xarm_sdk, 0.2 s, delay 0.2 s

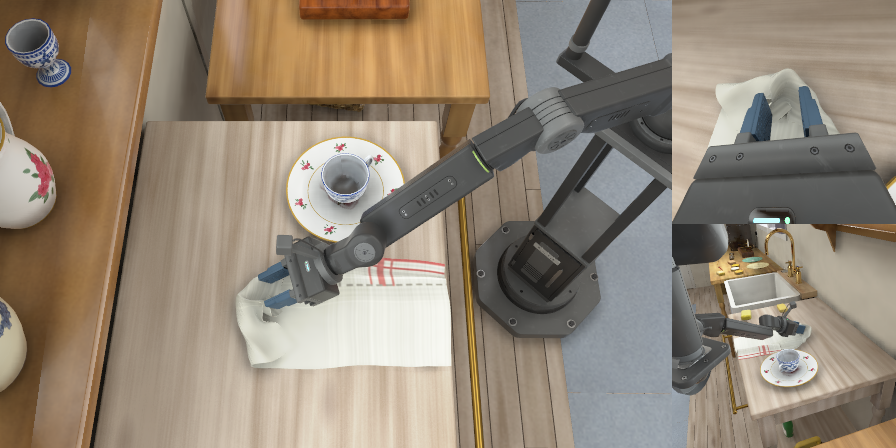R 733 -269 51, 78 -42 -47, -47 -88 0, 36. Camera 862 46 1039, -27 -30 -92, -72 70 -2
arm.set_servo_cartesian([732.6, -269.4, 51.2, -179.8, -62.1, -28.4])
arm.set_gripper_position(325)

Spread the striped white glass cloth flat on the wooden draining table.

arm.set_servo_cartesian([737.1, -272.3, 34.2, -179.8, -62.1, -28.4])
